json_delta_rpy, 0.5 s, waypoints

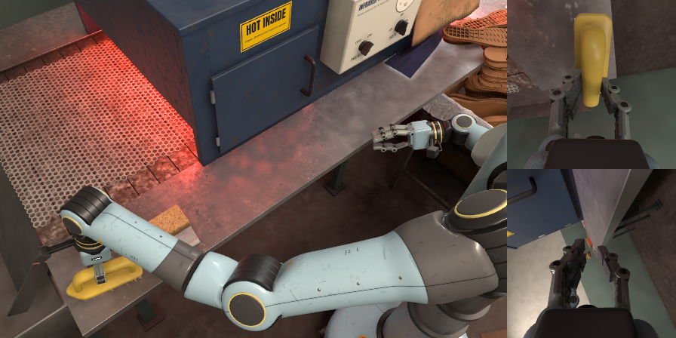R 415 -114 47, 60 77 -23, -37 0 -93, 20. L 502 675 110, 5 21 -98, -96 28 1, 24. Camera 38 615 934, 47 -36 -81, -61 -79 0

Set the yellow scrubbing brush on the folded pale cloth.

{"right": {"position": {"x": -0.3, "y": -0.1, "z": -0.3}}, "left": {"position": {"x": -2.4, "y": -145.4, "z": -1.0}, "rotation": {"roll": 0.0, "pitch": -0.1, "yaw": 12.8}, "grip": 0.20}}
